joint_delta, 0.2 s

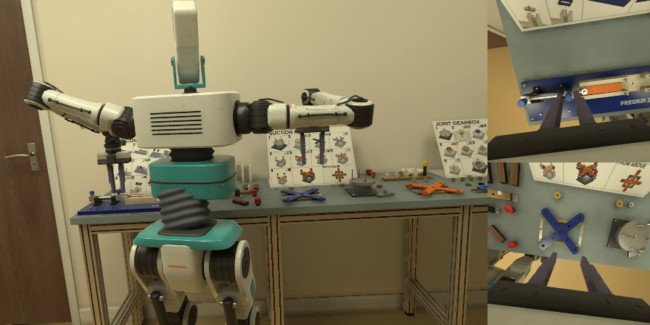R joints 80 80 -69 117 -86 101 -156, 369 -384 168, 0 0 -100, 23 -97 0, 60. L joints 36 118 -59 136 -88 61 -141, 230 433 76, 0 0 -100, 24 -97 0, 29. Torso joints 367. Base. Camera -1052 -458 434, 95 24 -18, 24 -97 -5

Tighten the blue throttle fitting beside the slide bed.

L496501503500501498640500 B500500500
